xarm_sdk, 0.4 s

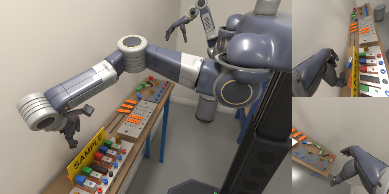R 375 -433 324, 0 0 -100, 100 0 0, 96, tips 15 -12 123, 21 106 124, 4 106 125, -13 107 122, -28 104 102. L 533 331 135, -7 -6 -100, -52 85 -1, 28, tips 16 -17 107, 16 -77 107, 6 -43 75, -10 -40 66, -22 -39 59. Base. Camera 156 661 581, 30 -80 -52, -93 -36 2
right.set_servo_cartesian([374.8, -433.3, 324.0, -179.9, -0.1, 90.0])
right.set_gripper_position(850)
right.move_thumb(15.0, -12.0, 123.1)
right.move_index(21.1, 105.6, 124.2)
right.move_middle(3.9, 106.2, 125.3)
right.move_ring(-12.5, 106.7, 121.6)
right.move_little(-28.2, 104.4, 102.2)
left.set_servo_cartesian([532.7, 331.0, 135.0, -179.4, -5.0, -148.5])
left.set_gripper_position(251)
left.move_thumb(15.8, -16.7, 106.6)
left.move_index(16.1, -77.0, 107.2)
left.move_middle(6.5, -43.3, 74.5)
left.move_ring(-10.0, -40.2, 65.8)
left.move_little(-21.6, -39.1, 59.1)
base.move(0.0, 0.0, 0.0)

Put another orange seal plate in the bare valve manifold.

right.set_servo_cartesian([374.8, -432.8, 324.3, -179.9, -0.1, 90.0])
left.set_servo_cartesian([542.0, 368.2, 54.4, -179.1, -5.9, -145.0])
left.set_gripper_position(250)
left.move_thumb(15.5, -16.5, 106.5)
left.move_index(15.6, -77.0, 107.2)
left.move_middle(6.5, -43.3, 73.8)
left.move_ring(-10.1, -40.4, 65.5)
left.move_little(-21.3, -39.1, 59.1)
base.move(0.1, -0.1, 0.0)
